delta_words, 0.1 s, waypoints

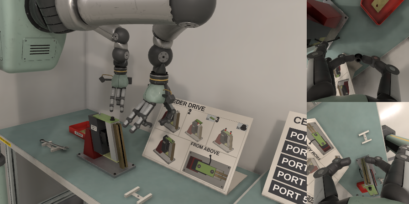R 28 335 869, 0 100 0, -86 0 -51, 30, tips 0 -25 129, 23 99 132, 0 23 131, -23 102 129. L -136 386 1259, 1 100 0, 7 0 100, 14, tips 0 18 129, 23 -78 145, 0 -14 131, -23 -78 145. Base. Camera 598, 2 28 96, 100 -6 0

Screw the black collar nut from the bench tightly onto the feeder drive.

R left 1 near 1 tipaway 0 close 1t500500500i500504496m500500500r500500500 L left 23 up 30 near 46 tipaway 0 close 14t500492496i500500500m500513493r500500500 B500500500
